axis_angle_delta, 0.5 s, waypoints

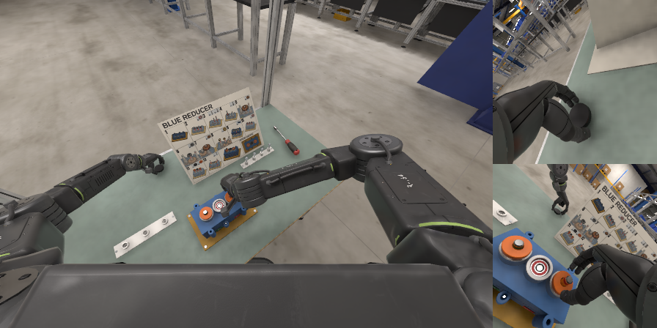R 366 58 1005, 0 0 -100, 81 59 0, 38, tips 12 11 104, 20 62 105, 5 62 105, -8 33 54, -18 33 49. L 557 429 875, 0 0 -100, -99 16 0, 49, tips 13 -9 104, 20 -70 106, 5 -70 105, -8 -34 55, -18 -33 50. Base. Head 0 56. Camera 125 2 1549, 56 0 -83, 0 -100 0

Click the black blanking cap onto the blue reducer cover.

right position: 3.3 -9.1 -1.0; rotation: -0.89 0.39 -0.24 0.1; gripper: 2.6; thumb: 0.0 0.6 0.0; index: 0.0 -0.6 0.0; middle: 0.0 -0.6 0.0; ring: 0.0 0.1 0.1; little: 0.1 0.0 0.1
left position: 0.0 0.0 -0.2; rotation: 0.88 -0.44 0.16 0.2; gripper: 2.4; thumb: 0.1 -1.5 -0.2; index: -0.1 0.8 -0.1; middle: 0.0 0.9 -0.2; ring: 0.0 0.0 -0.3; little: 0.1 0.0 -0.2
base: 0.0 0.0 0.0
head: -0.2 0.0
